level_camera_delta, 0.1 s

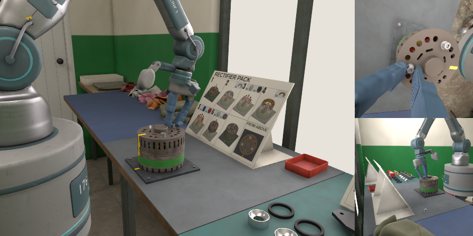R -25 266 875, -24 97 -10, -88 -26 -40, 16. Camera 399, 0 27 96, 100 0 0

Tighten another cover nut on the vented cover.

R500500499500493500500
